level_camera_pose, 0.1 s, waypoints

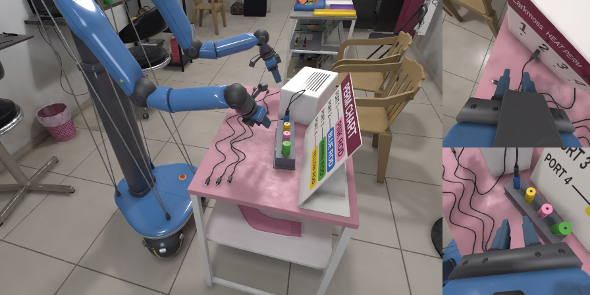R 130 568 825, 47 76 44, 75 -9 -65, 28. L 257 594 1252, 42 91 -3, -7 0 -100, 28. Base. Camera 1478, -3 64 77, 100 5 0
R532642456547576544575491435028 L564649563542591497493500400028 B500500500

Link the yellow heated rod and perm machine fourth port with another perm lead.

R530642454544580541577490437028 L563649564542591500501500400028
